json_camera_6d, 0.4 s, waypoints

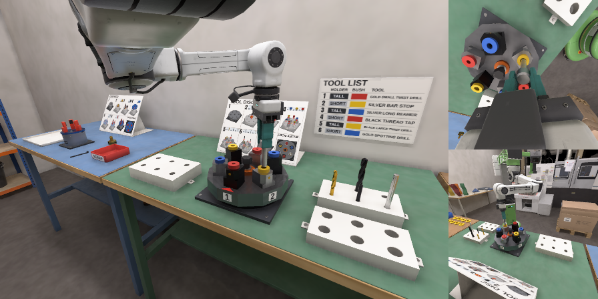R 118 -23 604, 4 93 36, 15 35 -93, 29. Base. Camera 415, -4 -93 -36
{"arm": {"position": [0.118, -0.023, 0.604], "rotation": [0.988, -0.088, 0.127, 0.150, 0.347, -0.926], "gripper": 0.029}, "base": [0.000, 0.000, 0.000]}

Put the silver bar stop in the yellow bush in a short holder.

{"arm": {"position": [0.118, -0.017, 0.606], "rotation": [0.988, -0.090, 0.127, 0.151, 0.350, -0.925], "gripper": 0.001}, "base": [0.000, 0.000, 0.000]}
